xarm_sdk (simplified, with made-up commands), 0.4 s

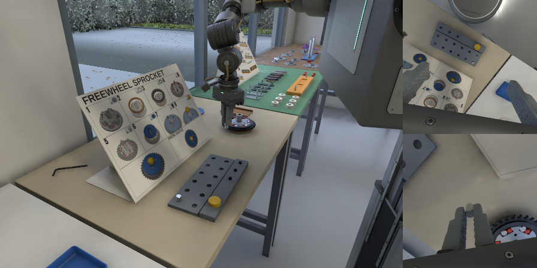R 376 -271 973, 0 0 -100, 72 -69 0, 12. L 317 17 1345, 0 0 -100, 0 100 0, 110. Base. Camera 296 588 1358, 17 -87 -45, -98 -19 0
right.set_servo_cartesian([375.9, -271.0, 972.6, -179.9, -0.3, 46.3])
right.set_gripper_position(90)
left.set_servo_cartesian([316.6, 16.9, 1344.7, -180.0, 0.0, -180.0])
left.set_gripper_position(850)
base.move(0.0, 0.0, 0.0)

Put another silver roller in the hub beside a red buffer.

right.set_servo_cartesian([351.2, -373.2, 980.4, -180.0, -0.2, 46.3])
right.set_gripper_position(0)
left.set_servo_cartesian([316.4, 16.4, 1345.1, -180.0, 0.0, -180.0])
base.move(-0.2, 0.0, 0.0)
